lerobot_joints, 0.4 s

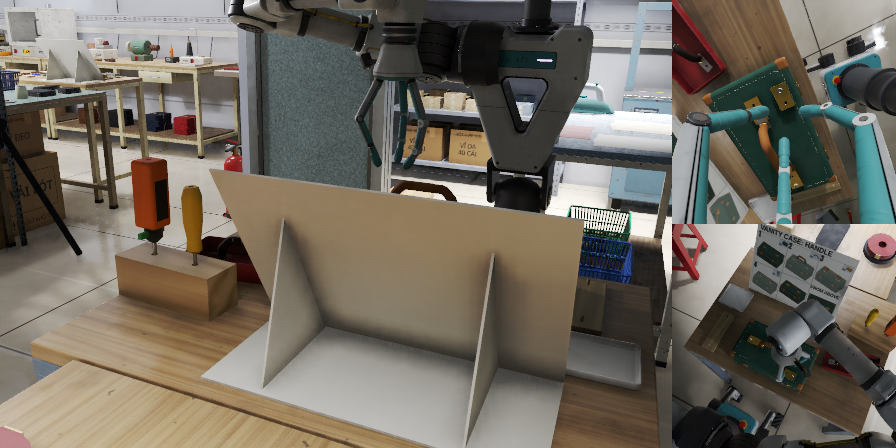R joints 122 58 -98 130 -71 92 123, 349 -168 972, 0 0 -100, -62 79 0, 45, tips 0 -29 200, 25 14 199, -26 15 199. Torso joints 260. Camera 1371 243 1222, -84 -43 -32, -46 89 1
{"j1.pos": 122.2, "j2.pos": 58.0, "j3.pos": -97.9, "j4.pos": 130.0, "j5.pos": -71.3, "j6.pos": 92.0, "j7.pos": 123.3, "grip.pos": 26, "thumb_x.pos": 0.0, "thumb_y.pos": -28.7, "thumb_z.pos": 199.7, "index_x.pos": 24.9, "index_y.pos": 14.2, "index_z.pos": 199.3, "middle_x.pos": -25.5, "middle_y.pos": 15.2, "middle_z.pos": 199.5, "t1.pos": 259.8}

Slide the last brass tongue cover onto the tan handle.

{"j1.pos": 122.8, "j2.pos": 60.1, "j3.pos": -101.6, "j4.pos": 131.5, "j5.pos": -73.4, "j6.pos": 90.6, "j7.pos": 143.7, "grip.pos": 25, "thumb_x.pos": 0.0, "thumb_y.pos": -28.6, "thumb_z.pos": 199.8, "index_x.pos": 25.1, "index_y.pos": 14.2, "index_z.pos": 199.2, "middle_x.pos": -25.3, "middle_y.pos": 14.9, "middle_z.pos": 199.5, "t1.pos": 259.9}
